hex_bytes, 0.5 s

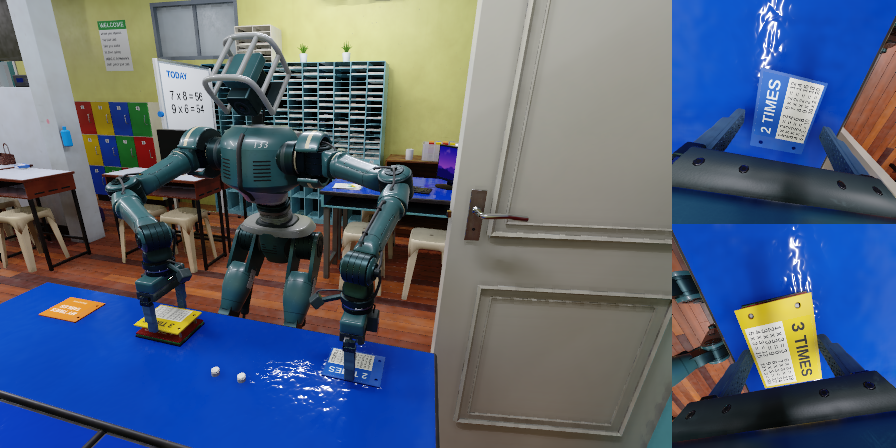R -408 494 704, 0 100 0, -25 0 -97, 89. L 49 507 586, 0 100 0, 26 0 97, 104. Base. Camera 540, 0 33 94, 100 -1 0

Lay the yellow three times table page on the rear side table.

8017F576E8008008003E37FD8017778008008000D6800800800
